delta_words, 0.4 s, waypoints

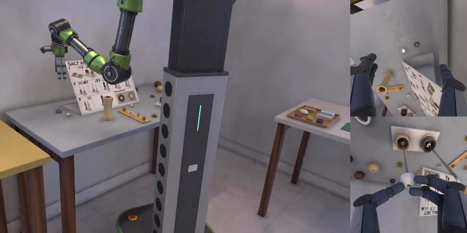R 22 375 1913, -45 89 4, -20 -6 -98, 11, tips 0 -16 130, 12 18 132, -12 8 127. L -550 376 1509, 0 100 0, -48 0 88, 126, tips 0 75 145, 12 -74 147, -12 -74 147. Base. Camera 605, 3 35 94, 100 -9 0

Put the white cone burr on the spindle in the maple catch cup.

R down 30 close 11t500509495i500486492m500500500 L up 1 B500500500
